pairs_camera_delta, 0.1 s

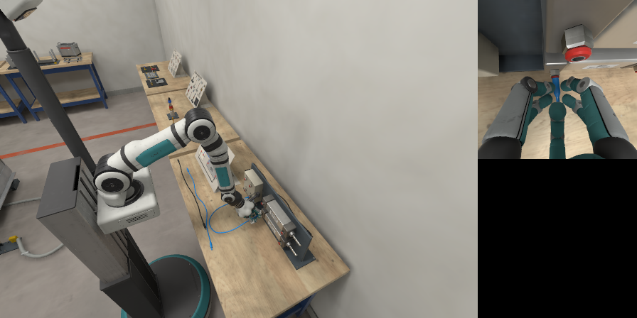R 88 315 1185, 55 60 58, -42 80 -43, 21, tips 0 -19 145, 21 -7 147, 10 12 141, 12 -17 93, -15 -6 141. Base. Camera 1090, 1 -76 -65

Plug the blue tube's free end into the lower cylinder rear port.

position x=+0 y=+1 z=+0 rotation rx=+0.0 ry=+0.0 rz=+0.1 grip=+4 thumb thumb_x=+0 thumb_y=+0 thumb_z=-1 index index_x=+0 index_y=+0 index_z=+0 middle middle_x=+4 middle_y=+6 middle_z=+0 ring ring_x=+0 ring_y=+0 ring_z=+0 little little_x=-7 little_y=-3 little_z=+0 | base forward=+0 left=+0 turn_left=+0.0
